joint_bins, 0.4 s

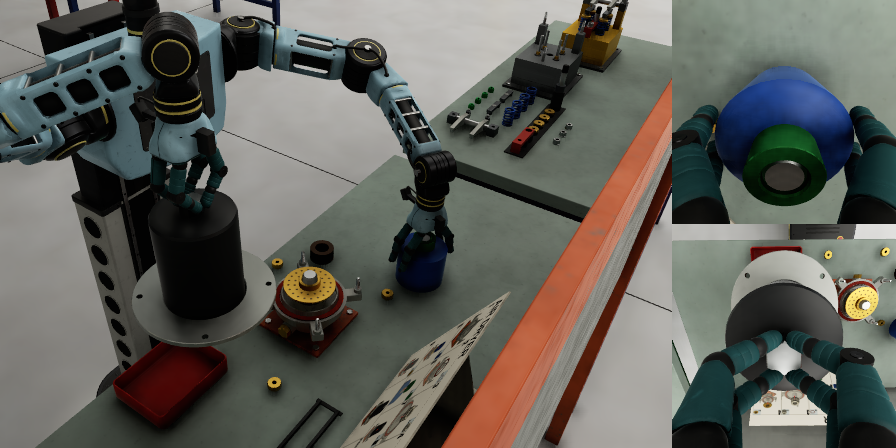R joints 133 56 -101 101 -62 110 137, 419 -261 448, 0 0 -100, 1 100 0, 3, tips 18 -9 130, 19 10 128, -19 9 127, -19 -8 127. L joints 83 37 -106 68 -88 69 96, 562 256 72, 0 0 -100, 42 91 0, 112, tips 19 66 131, 19 -66 131, -19 -66 131, -19 66 131. Torso joints 733. Base. Camera 971 -743 953, -43 67 -61, 83 56 3

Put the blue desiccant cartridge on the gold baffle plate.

128 128 128 128 128 128 128 0 128 128 128 128 128 128 128 128 128 128 128 128 128 128 128 128 128 128 128 206 128 116 129 128 143 129 128 143 130 128 114 129 128 128 128 128
